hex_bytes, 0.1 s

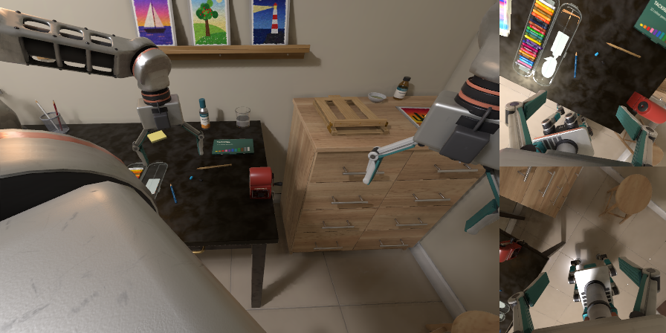R 286 292 244, 0 100 0, 73 0 -68, 144. L -224 398 500, 0 100 -1, 95 0 33, 144. Camera 603, 0 65 76, 100 0 0

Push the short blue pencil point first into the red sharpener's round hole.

8008008008008008000008207C08007FE80B7C9000
